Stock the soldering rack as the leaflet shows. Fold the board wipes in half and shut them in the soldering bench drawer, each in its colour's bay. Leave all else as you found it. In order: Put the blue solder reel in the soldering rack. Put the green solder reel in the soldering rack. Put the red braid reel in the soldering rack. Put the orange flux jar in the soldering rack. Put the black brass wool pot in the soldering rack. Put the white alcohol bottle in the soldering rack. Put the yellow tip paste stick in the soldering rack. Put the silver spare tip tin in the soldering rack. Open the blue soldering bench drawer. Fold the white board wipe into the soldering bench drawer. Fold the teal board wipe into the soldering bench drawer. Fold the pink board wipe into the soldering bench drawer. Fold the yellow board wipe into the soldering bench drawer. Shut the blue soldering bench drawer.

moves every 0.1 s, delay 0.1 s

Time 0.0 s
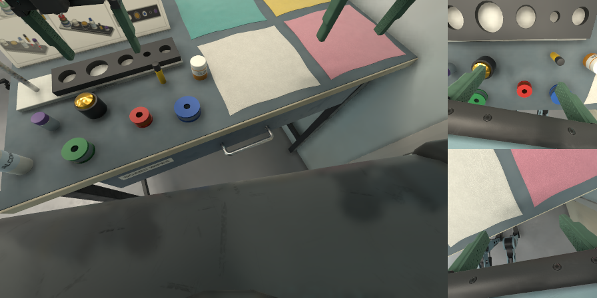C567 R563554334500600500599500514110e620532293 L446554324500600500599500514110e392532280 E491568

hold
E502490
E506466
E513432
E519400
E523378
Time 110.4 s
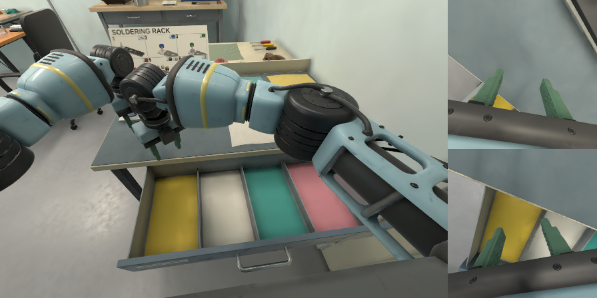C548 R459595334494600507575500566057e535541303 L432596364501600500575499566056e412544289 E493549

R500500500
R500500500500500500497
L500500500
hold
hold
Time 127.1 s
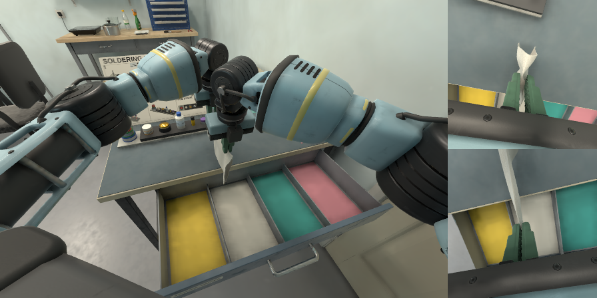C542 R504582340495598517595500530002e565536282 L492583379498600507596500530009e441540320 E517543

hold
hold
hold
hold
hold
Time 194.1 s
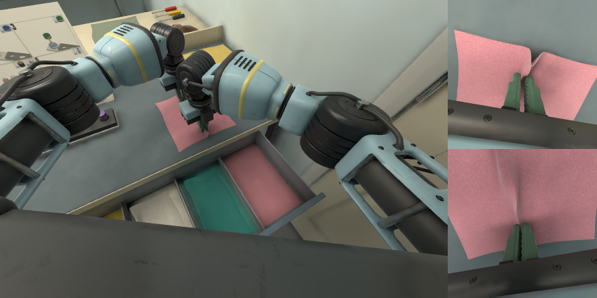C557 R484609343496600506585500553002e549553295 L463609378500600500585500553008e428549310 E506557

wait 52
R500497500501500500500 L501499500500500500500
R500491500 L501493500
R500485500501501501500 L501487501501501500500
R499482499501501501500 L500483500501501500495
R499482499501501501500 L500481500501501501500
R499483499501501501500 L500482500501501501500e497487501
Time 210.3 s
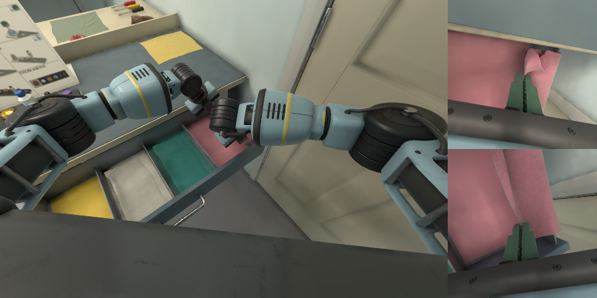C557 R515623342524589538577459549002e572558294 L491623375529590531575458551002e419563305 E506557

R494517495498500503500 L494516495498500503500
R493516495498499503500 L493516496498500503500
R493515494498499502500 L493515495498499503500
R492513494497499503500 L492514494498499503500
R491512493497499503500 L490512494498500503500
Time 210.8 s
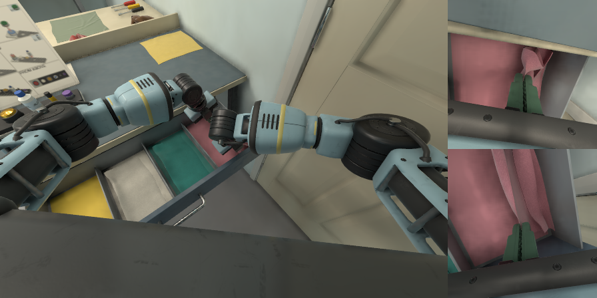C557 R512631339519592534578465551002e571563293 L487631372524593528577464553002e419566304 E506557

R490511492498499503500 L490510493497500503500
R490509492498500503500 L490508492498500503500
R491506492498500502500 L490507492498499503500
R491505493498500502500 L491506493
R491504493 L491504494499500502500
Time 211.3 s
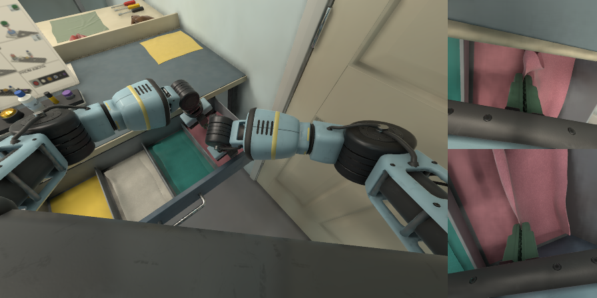C557 R506636335514594531580470553002e569566292 L482636368519595525578470555002e416567303 E506557

R491502493499499501500 L491503494
R491502493499499501500 L491502493499500501500
R491502493499500502500 L490502493499500501500
R491502493499500502500 L490502493499500502500
R491502493 L491502493e493496500
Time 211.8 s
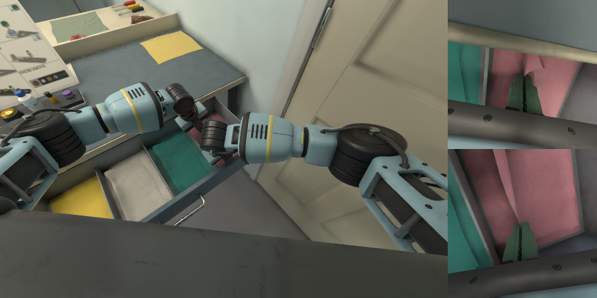C557 R501637332512595530580473554002e566567292 L477637364517596523579473555002e412567301 E506557

R492502493499500501500 L493502494499499501500
L496501497
hold
hold
R500500500500500500518 L499499500500500501518
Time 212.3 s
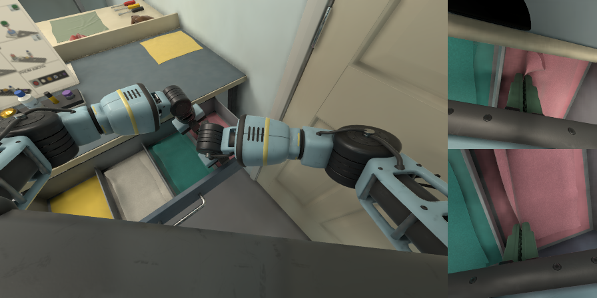C557 R499637330511595529580474554002e565568291 L475638363516596522579474556002e410566301 E506557

hold
R500499500
L501499500
R499495499 L500495500
R498491498 L498491499
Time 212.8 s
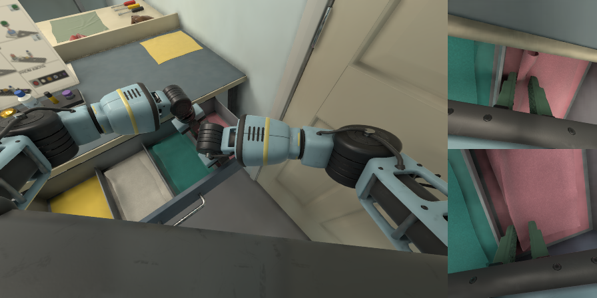C557 R499636330511595529580474554020e565567291 L475636363515596522579474556020e409566301 E506557

R497489498 L497489498
R497489498 L497489497
R497488498 L497489497
R497488498 L497488498
R497488498 L498488499
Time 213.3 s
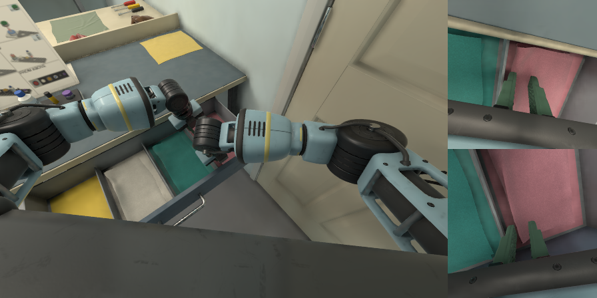C557 R498630329511595529580474554020e565564293 L473630361515596523579474556020e406563301 E506557

R498488499499499501506e501498501 L498487499499500500506
R498484500498499502500 L498484499498500501500
R499480499498500502508 L498480499498500502513
R498473499498500503500 L499473499497500504500
R499469499497499504508 L499469498497500505508
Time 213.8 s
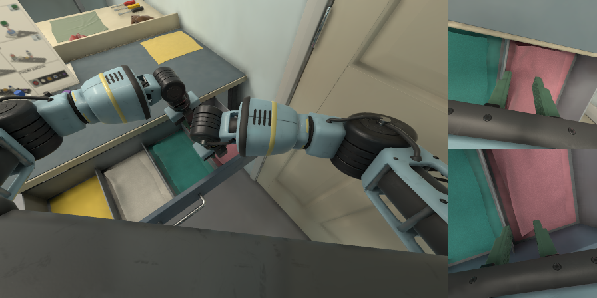C557 R496620328507596527581479555034e567560294 L472620361512597519579479557034e406558302 E506557

R500466500496499505500 L500466499497500504500e505479507
R500468499496499504506 L499468499496499504506
R499471499497499504500 L499471500497499504500
R499477499498499503500 L500477500497500504500
R500483500498500502500 L500483500
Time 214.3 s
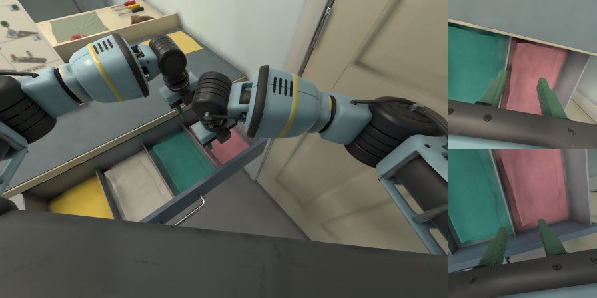C557 R496604328499598521581488558048e571553295 L471604360505599514580488558048e408549305 E506557

R500489500 L500488500499500501500
R500494500499500501500
R499498500500499500505 L500498500500500501505
R500500500500500500500
L500500500
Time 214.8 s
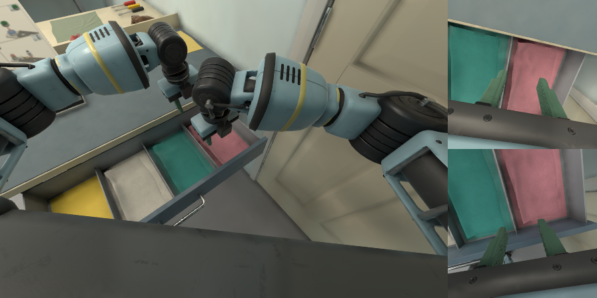C557 R496601328498598520581490558048e571552295 L471601360503599513580490558053e409548305 E506557

R500500500 L500500500500500500497
hold
R500500500500500500497
hold
hold
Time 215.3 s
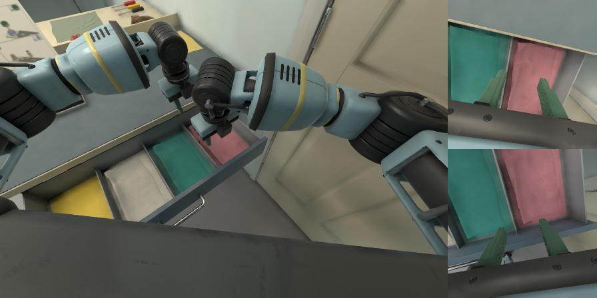C557 R496601328498598520581490558050e571552295 L471601360503599513580490558050e409548305 E506557

hold
B503502502
B512507506
L499501501 B525514512
L498503503 B537521517
B546527521
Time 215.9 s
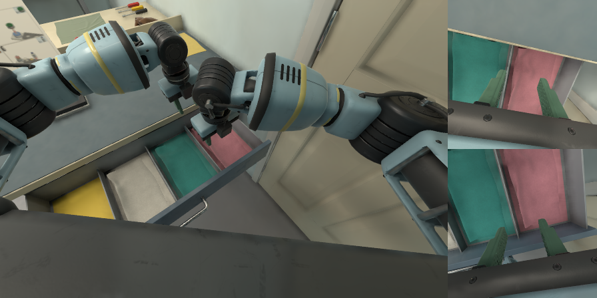C556 R496600328498598520581490558050e571552296 L471601361503599514580490558050e409548306 E506557

B551530524
B551531525
B548529524
B542525520
B532519516
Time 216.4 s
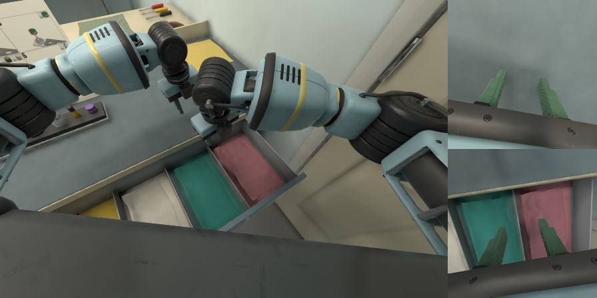C557 R496601327498598520581490558050e571552295 L472601360503599513580490558050e409548305 E506557

B519511510
L501498497500500500500 B507504504
hold
hold
hold
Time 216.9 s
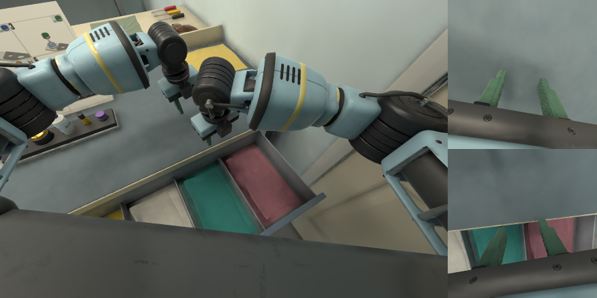C557 R496601328498598520581490558050e571552296 L471601360503599513580490558050e409548306 E506557

hold
hold
R500500500
hold
hold
R500500499 L500500503501501500500
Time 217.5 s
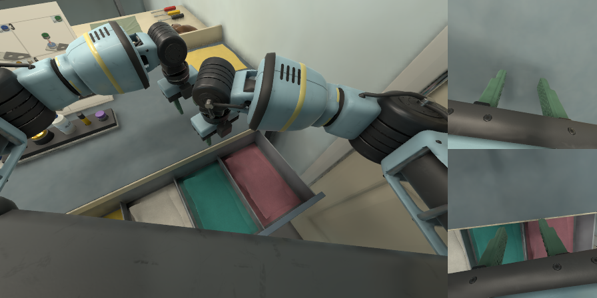C557 R496601328498598520581490558050e571552295 L471601360503599513581490558050e409548305 E506557

R501500497 L500500506502503501503
R501500496500501501500 L501500511503505502500
R502500495499501501504 L501500516505507502494
R502499493499501501500 L501500521507509502500
R502499490499502501500 L502500525509511503500
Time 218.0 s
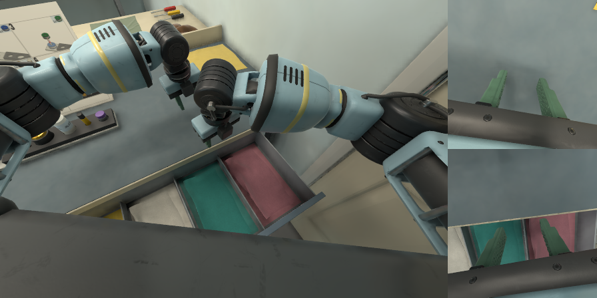C557 R497601325497598519582491557054e573552295 L472601367502598520587488549047e412548306 E506557

R502499489499502501500 L503499528509513504500
R502500489499502501500 L502499530510513504496
R502500489499502501500 L502500531511513503500
R502500489499502501500 L502501531511514503500e509498503
R503499489499502502500 L504500531510514504500
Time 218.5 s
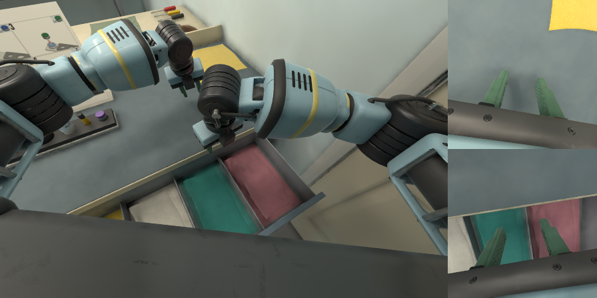C557 R498600319496598518584494554054e575553294 L473601383503593537596487523043e418547308 E506557

R503499488499502502500 L504499532510514504497
R503500488499502501500 L504500530510514504500
R503500488499502501504 L503499530511514504500
R502499489499502501500 L504499531511514503500
R502499489499502501500 L504499531510513503496
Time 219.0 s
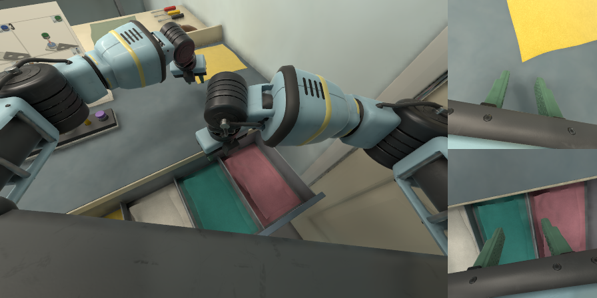C557 R499600312493598516586497550058e579555293 L476601402510584554600493493036e425549309 E506557

R502500489499502501500 L504499530510513503500
R502500489499502502500 L504500526510512503500
R501500493499501501500 L502500515506508502500
R501500498499500500503 L501500505e505509499
Le503513498
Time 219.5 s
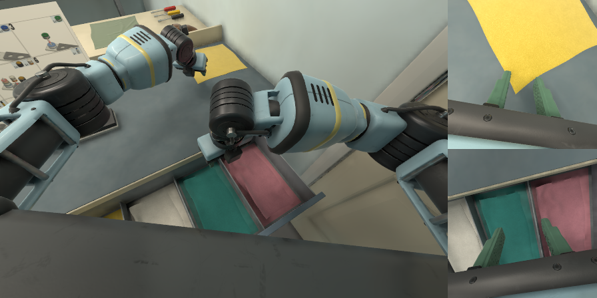C557 R500600309492599515587499549061e580556293 L477600411515578561597499478036e433551309 E506557

R500500501500500500495 Le502514497
Le503512497
L500501500e505513497
Le505512497
Le505511497
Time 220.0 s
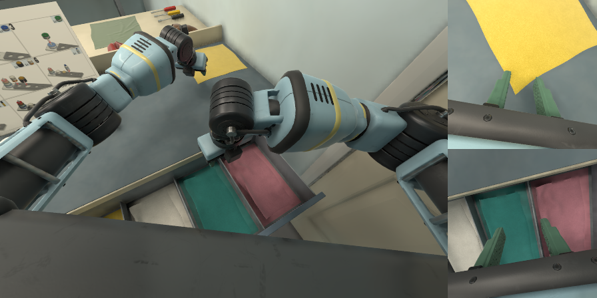C557 R500600309492599515587499549056e580556293 L477600411515578561598498478036e435558308 E506557

Le506511496
Le507510496
Le508510497
Le508509496
Le510509496
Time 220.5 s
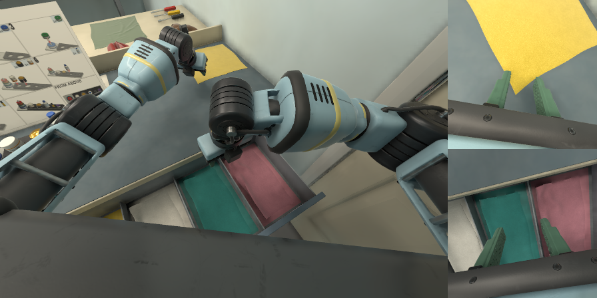C557 R500600309492599515587499549056e580556293 L477600411515578561598498478036e439564306 E506557

Le510508497
Le510507497
L500501501501500500500e510506497
R500500499 L502504508503502500500e512498500
R500500497 L504509516505504500500
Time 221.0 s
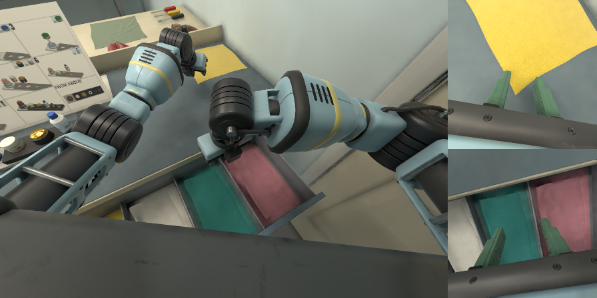C557 R500600309492599515587499549056e580556293 L477601412516577562597499477036e445566305 E506557

R501500498 L504512517505504500500
L504511513504503500500
R500500500 L502509507
L501506503
L500506500e507488501
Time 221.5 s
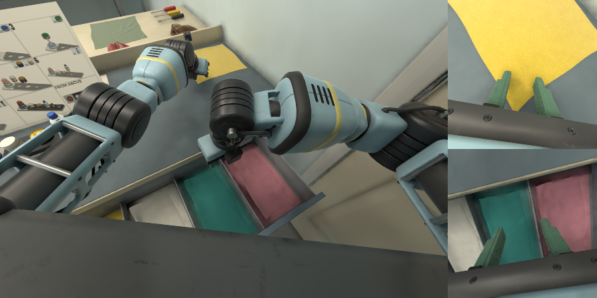C557 R500600308492599515587499549056e580556293 L479607418519574565596500472036e452554307 E506557

L500506500e505493499
L500504500e503497499
L500503500500500500500e501499499
Le500500498
Le500501498
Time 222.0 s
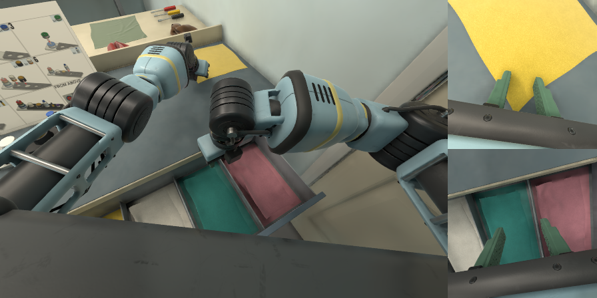C557 R500599308492599515587499549056e580556293 L479607418519573565596500472036e454552308 E506557

hold
hold
hold
Le497504499
L498502499e487521498
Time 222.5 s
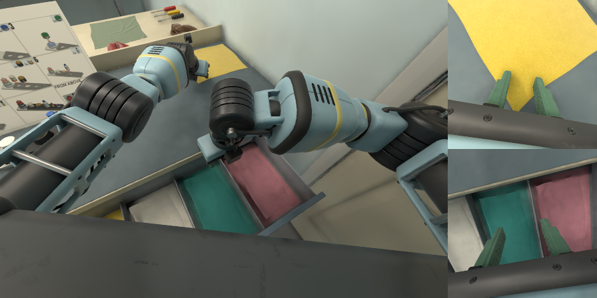C557 R500599308492599515587499549056e580556293 L479607418519573565596500472036e454552308 E506557

L498503494e477538494
L499503487499500500500e474542492
L498504483498500500500
L498504484497500501500
L497504485
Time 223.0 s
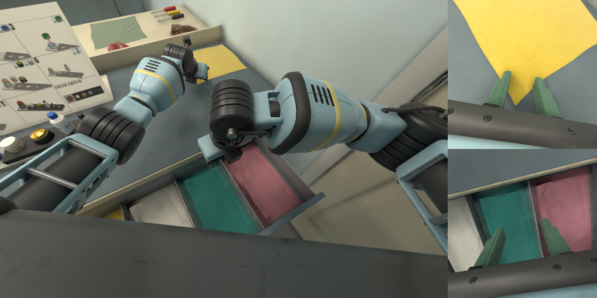C557 R500600308492599515587499549056e581556293 L478608412519574564596500472036e443570304 E506557

L497504484
L496504484497500501500
L497504484
L497504485497500500500
L497504488
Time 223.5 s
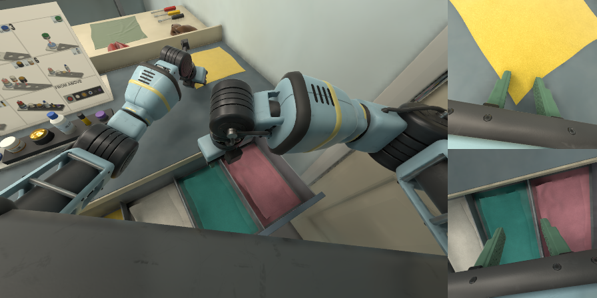C557 R500600308492599515587499549056e580556293 L477608405518576563596500472036e436578300 E506557

hold
L499504497498500501500
hold
L499504498
Le496499501
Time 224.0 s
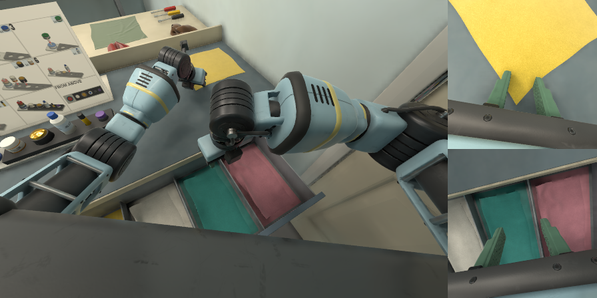C557 R500600308492599515587499549056e580556293 L476608404518576562596500472036e436579300 E506557

Le490495503
Le486491504
Le486488505
Le487487505
Le488486505
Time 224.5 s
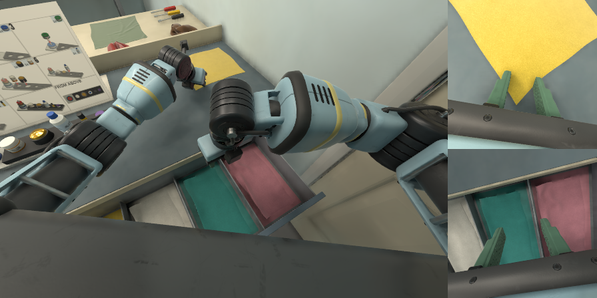C557 R500600308492599515587499549056e580556293 L477608404518576562596500472036e429574302 E506557

Le488486505
Le489485505
Le491485505
Le492484504
Le493484504
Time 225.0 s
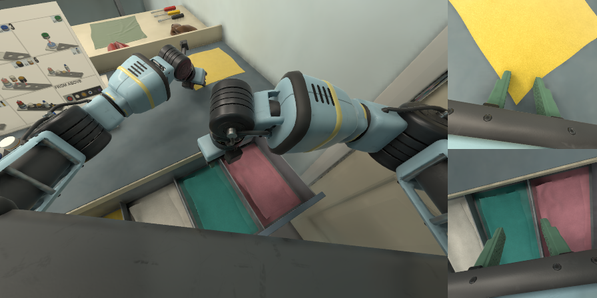C557 R500600308492599515587499549056e580556293 L476608404518576562596500472036e424565305 E506557

Le495484504
Le496483504
Le497483504
Le497483504
Le499483504
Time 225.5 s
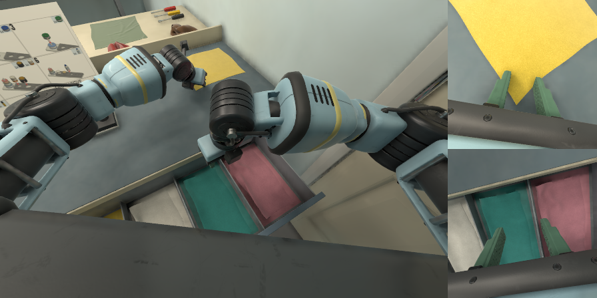C557 R500600308492599515587499549056e580556293 L476608404518576562596500472036e422556307 E506557

Le500483503
Le502483504
hold
hold
hold
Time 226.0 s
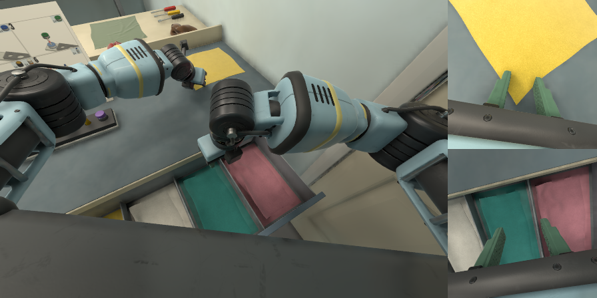C557 R500600308492599515587499549056e580556293 L476608404518576562596500472036e422549309 E506557

L499500499497500501500
L499496501496500501500
L500494506497500501500
L502496509498500500500
L503499511499500500500
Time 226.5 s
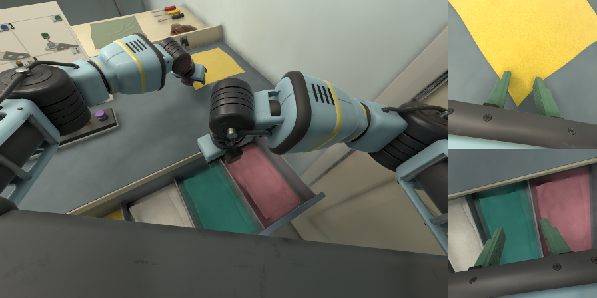C557 R500600308492599515587499549056e580556293 L477606406518579559596500472036e427549309 E506557

L502501510
L501501506
hold
hold
hold
hold
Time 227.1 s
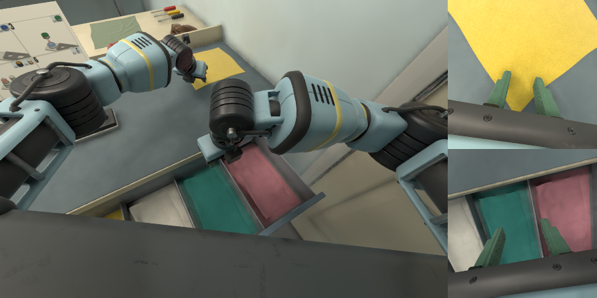C557 R500600308492599515587499549056e580556293 L477606409517579558596500472036e431550310 E506557

hold
L501499500
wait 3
L500503500
L501505500
L501506500
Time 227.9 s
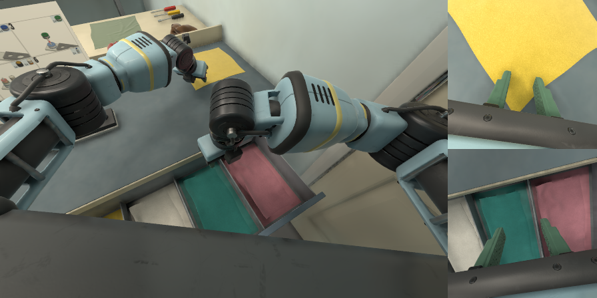C557 R500600308492599515587499549056e580556293 L477607409517579558596500472036e432550310 E506557

L501506500
hold
L500503499
L499504493e491495501
L498504486498500501500
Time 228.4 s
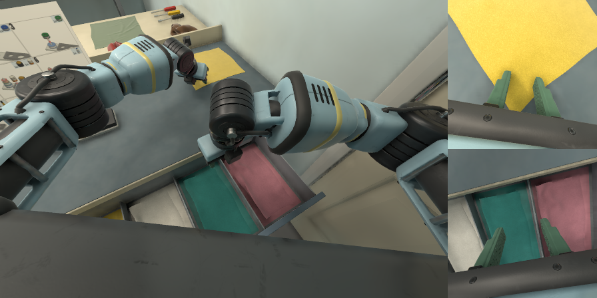C557 R500600308492599515587499549056e580556293 L478608408517579559596500472036e431550309 E506557

L496504479496500501500
L495504475495500501500
L494504472495500501500
L495504471495500501500
L495504472495500501500
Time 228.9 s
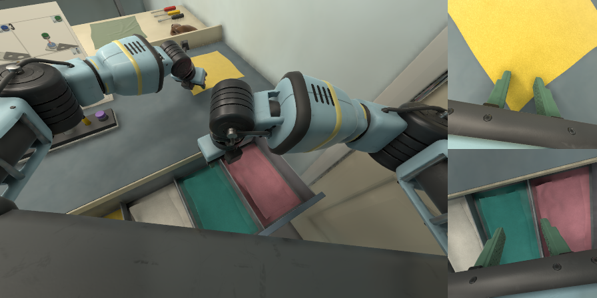C557 R500600308492599515587499549056e580556293 L476608397516582555596500472036e418547308 E506557

L495504472495500502500
L495504472495500502500
L495504472495500501500e483493495
L495503472495500501500
L495503472495500501500
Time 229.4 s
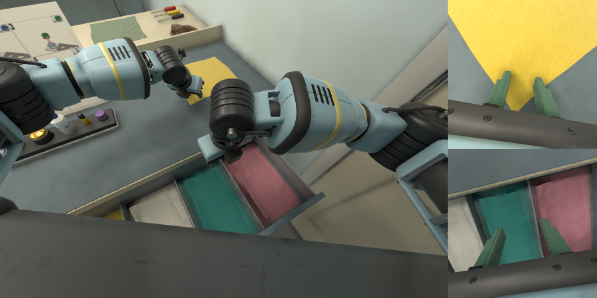C557 R500600308492599515587499549056e580556293 L473608382515586549596500472036e409543306 E506557

L495503472495499501500
L494503472495499502500
L495503472495500502500
L495503473495500501500
L495503472495500501500e489495495
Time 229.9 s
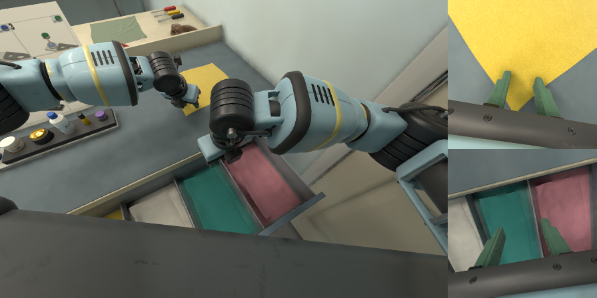C557 R500600308492599515587499549056e580556293 L471608369513589544596500472036e401542303 E506557

L494503472494500502500
L494503472494500502500
L495503472495500501500
L495503472495500501500
L495503472494500502500
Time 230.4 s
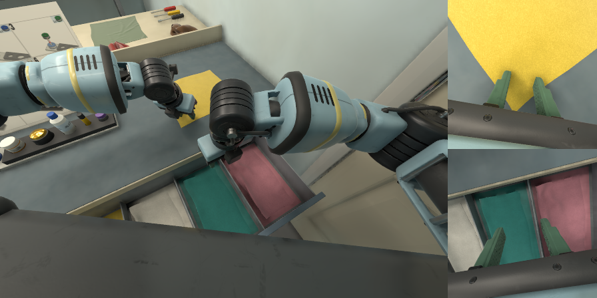C557 R500600308492599515587499549056e580556293 L469609356511592537596500472036e395541300 E506557

L495503472494500502500e491496495
L495503472495500501500e492497495
L495503472495500501500e492498495
L495503471495500502500e494499496
L495503471494500502500e494499496
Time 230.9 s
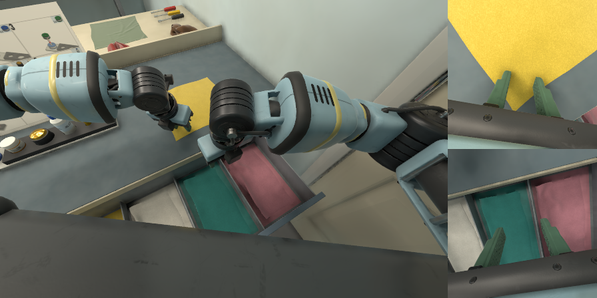C557 R500600308492599515587499549056e580556293 L466609342509595530596500472036e391539297 E506557

L495503472495500501500e493499495
L495503477496500501500
L497503482496500501500
L498503489
hold
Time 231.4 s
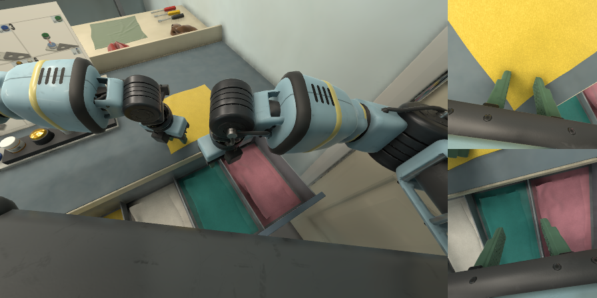C557 R500600308492599515587499549056e580556293 L465609331507597524596500472036e389539296 E506557

hold
hold
L499498499498499501500
L499492500498498501500
L499483504498496500500
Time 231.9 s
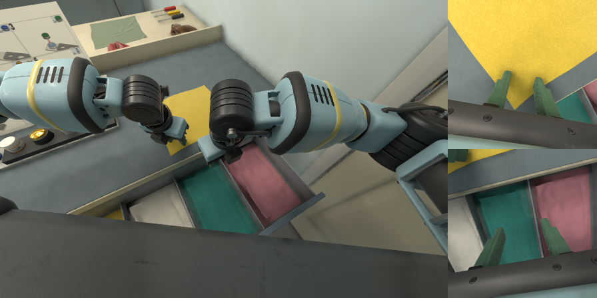C557 R500600308492599515587499549056e580556293 L464607330506597522596500473036e389538296 E506557

R499500501 L498479507497495500503
R496499507499500500500 L498483514496493500500
R493498513 L498489521496490500504
R491497518498500499500 L497494529495487500500
R489497520498500499500 L496496534494485500504e518496511
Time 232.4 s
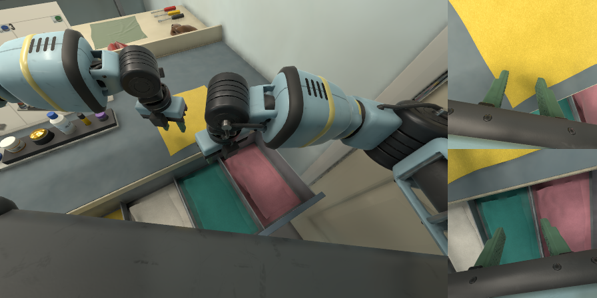C557 R497599313493599513587500549056e577555294 L463600340503599516599499489043e392535298 E506557

R489497521498500499500 L497496536495485500500
R488497521498500498500 L497495536495485500503
R488496521498500498500 L497495535495485500500
R488496520498500499500 L496495536495485500504
R488496521498501499500 L496496536495485500500
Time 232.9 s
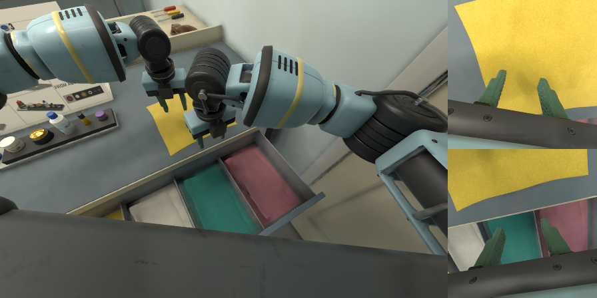C557 R491597326496600508587500549056e566551296 L461597361500600504598499521054e405535304 E506557

R488497521498501499500 L497496535496485500500
R487498523 L499497532497486499500
R486499525499500500500 L500498527498487500500e531500508
R487499524 L501500520499489500500e525498505
R489499521 L501500514500491500505e518501504
